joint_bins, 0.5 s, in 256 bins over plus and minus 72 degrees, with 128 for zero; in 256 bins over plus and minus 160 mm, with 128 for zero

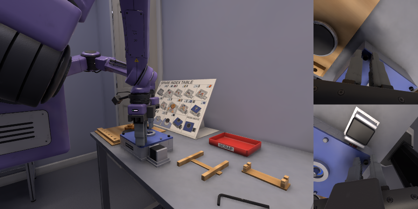R joints 154 4 35 130 -21 -40 117, 341 -81 69, 0 0 -100, -76 -65 0, 18. L joints 111 26 66 103 -49 -86 -57, 462 54 70, 0 0 -100, 46 -89 0, 18. Torso joints 672. Base. Camera 86 -498 253, 61 78 -14, 79 -61 -2

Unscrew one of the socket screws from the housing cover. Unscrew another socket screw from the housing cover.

141 108 121 128 174 133 198 50 112 132 146 127 123 109 25 48 127 128 128 128
